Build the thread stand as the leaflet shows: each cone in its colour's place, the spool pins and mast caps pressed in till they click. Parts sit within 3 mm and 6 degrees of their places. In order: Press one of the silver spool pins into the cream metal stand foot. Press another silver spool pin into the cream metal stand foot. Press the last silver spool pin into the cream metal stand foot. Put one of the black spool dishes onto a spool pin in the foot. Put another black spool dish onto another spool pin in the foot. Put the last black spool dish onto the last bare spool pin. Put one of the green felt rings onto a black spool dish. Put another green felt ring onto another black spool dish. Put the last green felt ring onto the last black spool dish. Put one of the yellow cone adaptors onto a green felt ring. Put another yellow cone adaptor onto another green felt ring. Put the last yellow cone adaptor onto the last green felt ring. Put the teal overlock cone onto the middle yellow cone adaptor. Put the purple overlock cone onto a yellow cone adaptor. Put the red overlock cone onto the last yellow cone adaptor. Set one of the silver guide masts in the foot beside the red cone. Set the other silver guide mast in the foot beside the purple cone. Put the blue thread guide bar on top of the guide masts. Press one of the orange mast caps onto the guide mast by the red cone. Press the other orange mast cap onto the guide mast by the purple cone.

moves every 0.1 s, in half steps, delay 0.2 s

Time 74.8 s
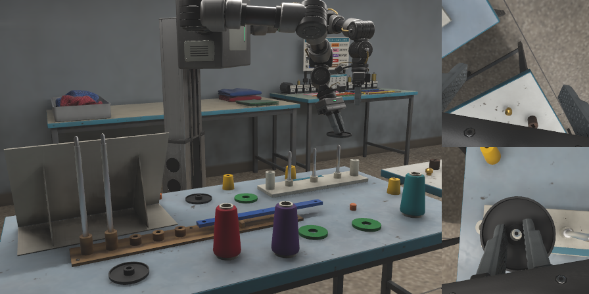C514 R608589628528589465422500437020e574491607 L643568692500600500534500594110e618482744

hold
hold
hold
hold
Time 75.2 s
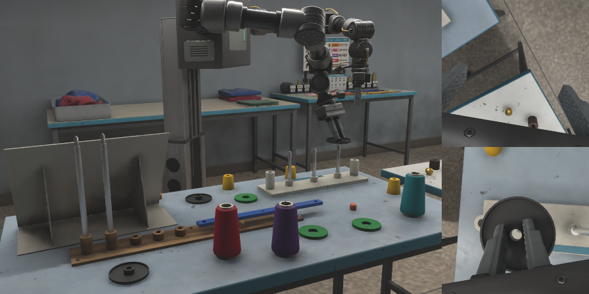C514 R608593628529589465423500437020e574493608 L643568692500600500534500594110e618482744

R501502496
R501506492
R500508490
R499508492
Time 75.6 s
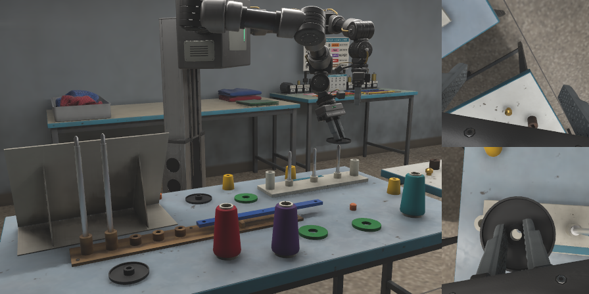C514 R608593628529589465423500437020e574494607 L643568692500600500534500594110e618482744

R499508496
R498506500
R498504500
hold
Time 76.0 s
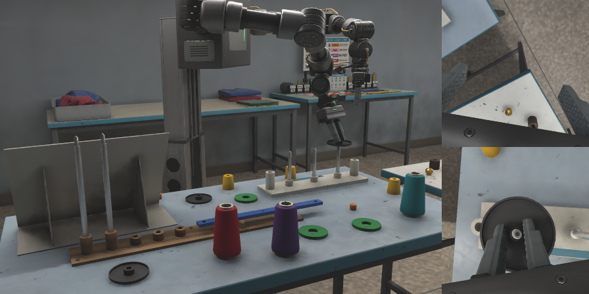C514 R608595627529589465423500437020e574495607 L643568692500600500534500594110e618482744

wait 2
R500500500
R500502502
R500506502
R500508500
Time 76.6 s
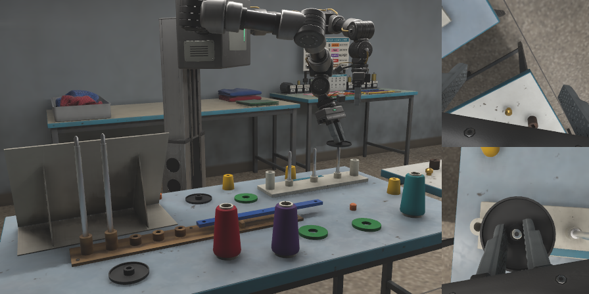C514 R608595627529589465423500437020e574495607 L643568692500600500534500594110e618482744

R500510500
R500510500
R500512500
R500512500
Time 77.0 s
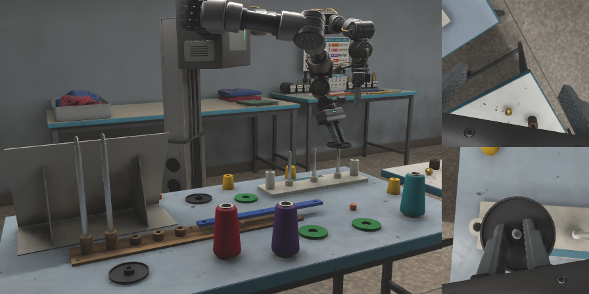C514 R608597627529589465423500437020e573497607 L643568692500600500534500594110e618482744

R498510500
R500510500
R500510500
R500512498
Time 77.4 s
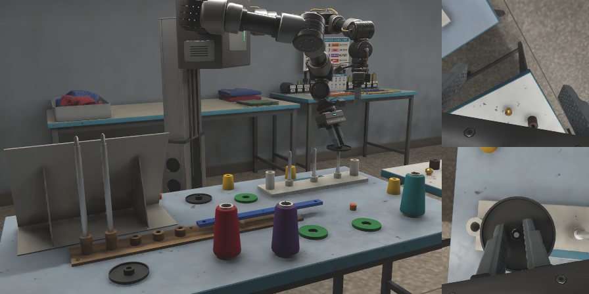C514 R608600627529589465423500437020e573499608 L643568692500600500534500594110e618482744

R500512498
R498512500
R498510500
R500510500
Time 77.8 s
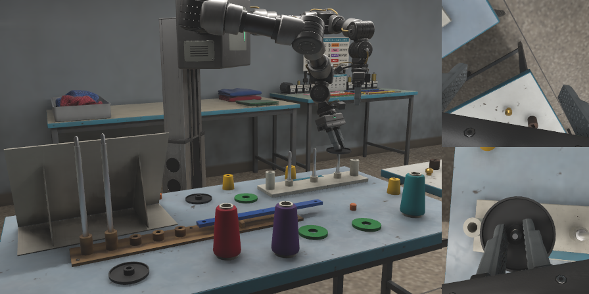C514 R608602627529589465423500437020e573501608 L643568692500600500534500594110e618482744

R500510500
R500512500
R500512500
R500510500
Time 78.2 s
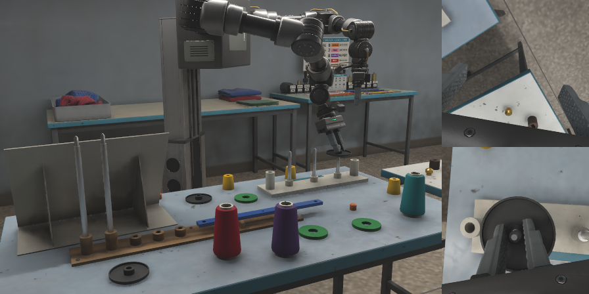C514 R608605627529589465423500437020e572503609 L643568692500600500534500594110e618482744

R498510500
R498510500
R500512500
R500512500
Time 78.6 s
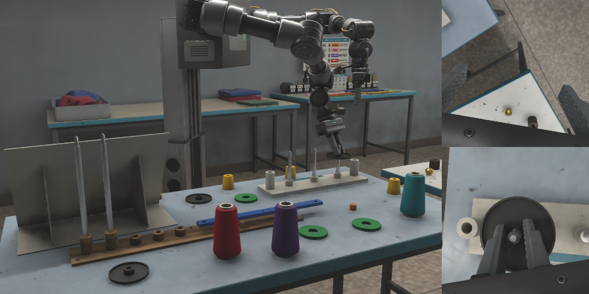C514 R608608627529589465423500437020e572505609 L643568692500600500534500594110e618482744

R500512500
R500510500
R500510500
R500510500
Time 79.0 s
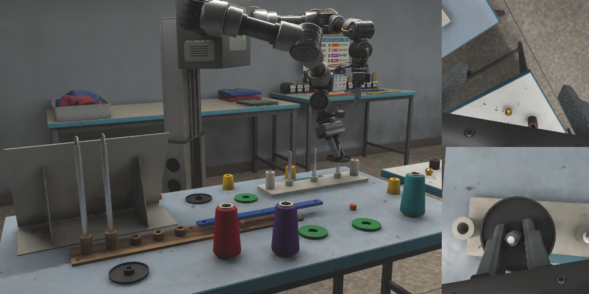C514 R608610627529589465423500437020e571507610 L643568692500600500534500594110e618482744

R498510500
R498512500
R500512500
R500510500
